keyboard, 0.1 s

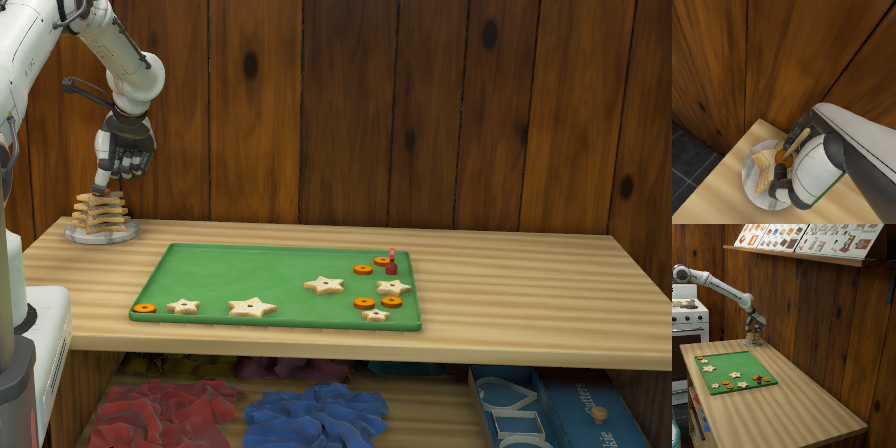R -455 490 1742, -25 96 -13, -11 10 99, 15, tips 25 40 155, 25 90 157, 9 64 90, -14 61 80, -31 59 73. Base. Camera 573, 1 29 96, 100 -3 0

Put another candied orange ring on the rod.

> x4 thumb 0 -2 0 index 0 1 0 little -1 1 -1
